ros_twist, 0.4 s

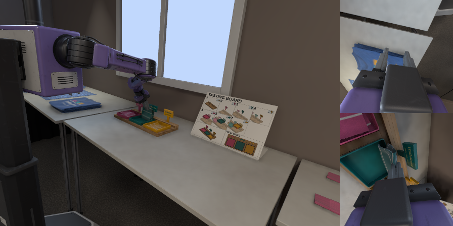R 652 -158 110, 47 -19 -86, 80 -32 50, 3. L 445 323 171, 14 -3 -99, -96 25 -14, 44. Base. Camera -434 -860 473, 86 41 -29, 45 -89 8

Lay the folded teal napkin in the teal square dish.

right_twist: {linear: {x: -0.053, y: 0.010, z: -0.019}, angular: {x: 0.04, y: 0.13, z: 0.13}}
right_gripper: {position: 0.002}
left_twist: {linear: {x: 0.000, y: 0.000, z: 0.000}, angular: {x: 0.00, y: 0.00, z: 0.00}}
left_gripper: {position: 0.044}
cmd_vel: {linear: {x: 0.000, y: 0.000}, angular: {z: 0.000}}
